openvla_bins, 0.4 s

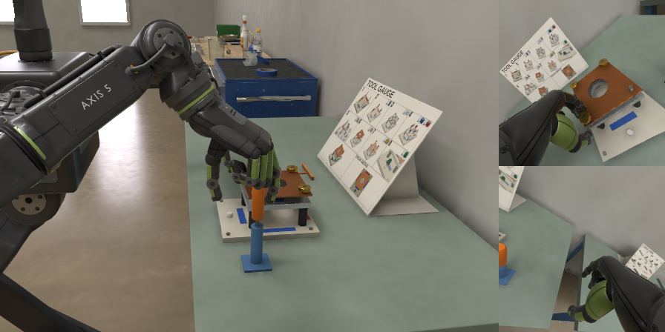R -8 39 619, -1 93 37, 99 5 -10, 41, tips 15 9 124, 15 85 126, 7 44 74, -10 40 66, -22 39 60. L -21 2 1066, -1 93 38, -99 5 -15, 37, tips 16 -23 124, 24 -78 126, 6 -72 126, -10 -40 66, -22 -39 59. Base. Camera 517, 2 -93 -37

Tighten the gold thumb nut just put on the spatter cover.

128 130 126 128 128 128 108 128 128 128 128 128 128 128 128 128 128 128 128 128 128 128 143 128 129 128 128 128 86 129 129 128 128 128 128 128 128 128 128 128 128 128 128 128 128 128 128
